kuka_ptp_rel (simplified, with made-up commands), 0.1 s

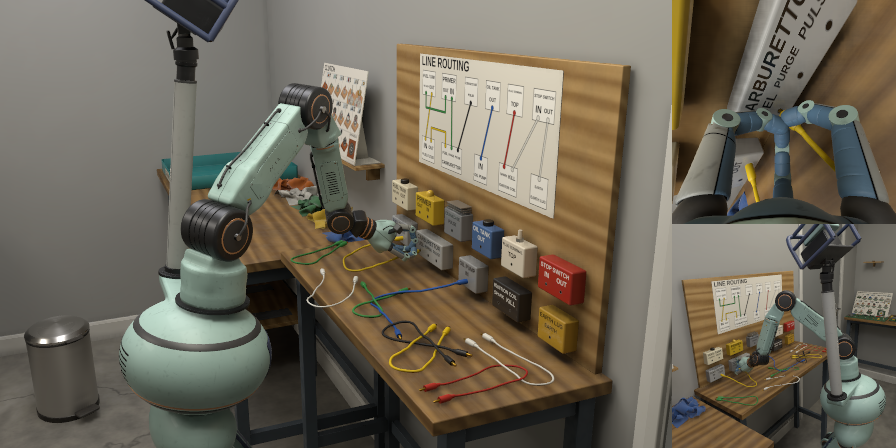R joints -31 38 117 -134 50 -18, 567 211 46, 87 -8 -48, -48 4 -88, 0, tips 0 -3 126, 10 0 130, -9 3 131. Torso joints 280. Base. Camera -287 -1497 714, 33 90 -29, 94 -35 -2

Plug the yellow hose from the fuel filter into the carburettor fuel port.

PTP_REL {A1 -0.07, A2 0.10, A3 -0.03, A4 0.05, A5 0.07, A6 0.02}
GRIP(3.1)
SET_middle({middle_x 1.0, middle_y -1.0, middle_z -0.4})
